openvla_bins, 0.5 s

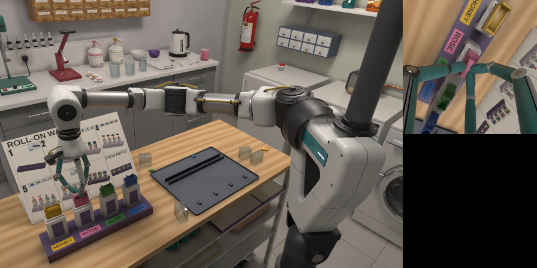R -386 181 925, -7 87 49, -64 -42 65, 4, tips 0 -13 199, 5 4 199, -4 4 199. Base. Camera 811, 6 -87 -49

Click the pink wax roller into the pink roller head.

127 131 130 128 128 128 0 128 128 128 128 128 128 128 128 128 128 128 128
